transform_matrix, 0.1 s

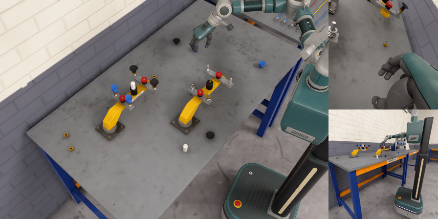R 588 -246 980, 1 0 -100, 63 78 1, 42, tips 15 18 124, 24 76 125, 6 75 125, -10 40 65, -21 40 59. Base. Camera 151 895 2155, 29 -50 -82, -88 -48 -2
matrix: -0.780 0.625 0.012 0.588 0.625 0.780 0.004 -0.246 -0.007 0.011 -1.000 0.980; gripper: 0.042; thumb: 0.015 0.018 0.124; index: 0.024 0.076 0.125; middle: 0.006 0.075 0.125; ring: -0.010 0.040 0.065; little: -0.021 0.040 0.059
base: 0.000 0.000 0.000

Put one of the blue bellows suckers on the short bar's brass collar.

matrix: -0.780 0.626 0.012 0.616 0.626 0.780 0.004 -0.283 -0.007 0.010 -1.000 0.957; thumb: 0.015 0.019 0.124; little: -0.021 0.039 0.059
